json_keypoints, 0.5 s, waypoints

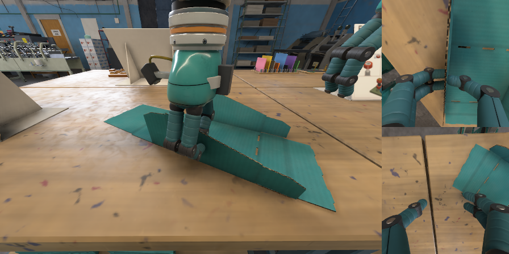R 411 -290 1012, 0 0 -100, -2 100 0, 70, tips 0 -44 145, 12 43 145, -12 43 145. L 365 -8 917, 0 0 -100, 88 -47 0, 0, tips 0 11 129, 12 -5 130, -12 -5 131. Base. Head 0 32. Camera 198 0 1066, 85 0 -53, 0 -100 0
{"right": {"points": [410.8, -290.3, 1131.8, 412.2, -334.9, 1011.6, 410.1, -244.8, 1011.9], "thumb": [0.0, -44.2, 144.7], "index": [11.5, 42.9, 145.3], "middle": [-11.5, 43.2, 145.2]}, "left": {"points": [364.8, -8.0, 1037.5, 373.7, -12.8, 917.5, 356.0, -3.4, 917.4], "thumb": [0.0, 10.5, 129.1], "index": [11.5, -4.5, 130.2], "middle": [-11.5, -4.6, 130.5]}, "base": [0.0, 0.0, 0.000], "head": [-0.002, 0.560]}

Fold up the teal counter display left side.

{"right": {"points": [409.8, -296.0, 1131.7, 409.3, -340.7, 1011.5, 409.8, -250.5, 1011.8], "thumb": [0.0, -44.4, 144.5], "index": [11.5, 43.2, 145.5], "middle": [-11.5, 43.3, 145.1]}, "left": {"points": [347.7, -33.8, 1037.5, 357.7, -35.1, 917.5, 337.9, -32.5, 917.5], "thumb": [0.0, 6.1, 126.7], "index": [11.5, -1.1, 128.4], "middle": [-11.5, -0.9, 128.6]}, "base": [0.0, 0.1, 0.000]}
